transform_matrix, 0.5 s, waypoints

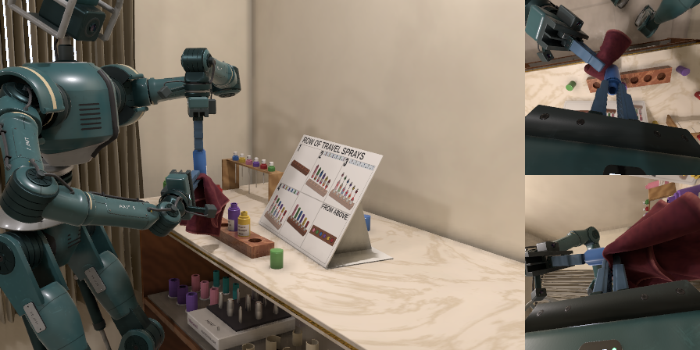R 377 3 202, -4 96 26, 0 26 -96, 5. L 373 38 278, 1 -1 -100, -43 90 -2, 16. Base. Camera 948 -1338 497, -28 94 -20, 96 28 0
right matrix: 0.999 0.005 -0.038 0.377 0.035 0.262 0.964 0.003 0.014 -0.965 0.262 0.202; gripper: 0.005
left matrix: -0.902 -0.431 0.008 0.373 -0.431 0.902 -0.014 0.038 -0.001 -0.016 -1.000 0.278; gripper: 0.016
base: 0.000 0.000 0.000

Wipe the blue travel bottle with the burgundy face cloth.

right matrix: 0.999 0.007 -0.039 0.377 0.036 0.262 0.964 0.003 0.017 -0.965 0.262 0.224; gripper: 0.000
left matrix: -0.999 0.046 0.010 0.373 0.046 0.999 -0.024 0.038 -0.011 -0.023 -1.000 0.257; gripper: 0.000
